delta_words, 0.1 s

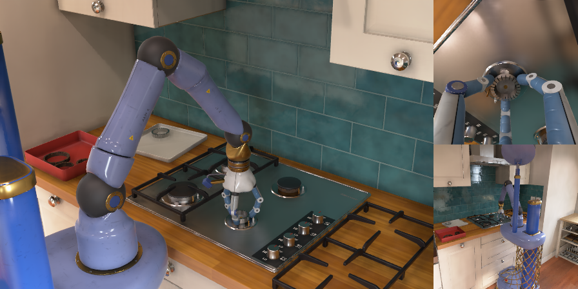R 39 860 1377, 0 100 0, 32 0 95, 47, tips 0 -31 146, 27 15 146, -28 16 146. Base. Camera 882, -1 42 91, 100 3 0

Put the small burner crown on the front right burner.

R right 3 down 1 near 1 tipaway 0 close 15t500506498i492495497m511494496 B500500500
